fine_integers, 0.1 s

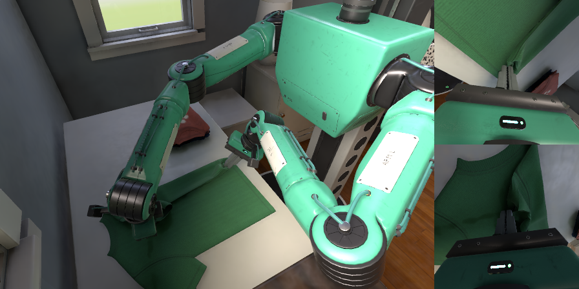R 694 34 28, -8 -33 -94, -21 -92 34, 2. L 392 -44 25, 34 -35 -87, 62 -61 49, 2. Base. Camera 711 434 628, -37 -64 -67, -87 50 0
69414,3367,2777,27799,-3176,-615,175,39222,-4357,2458,24466,10229,2523,229,0,0,0

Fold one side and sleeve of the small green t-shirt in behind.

69358,3541,2771,27949,-3203,-533,1375,39187,-4342,2401,24646,10296,2469,1429,1,-2,-3
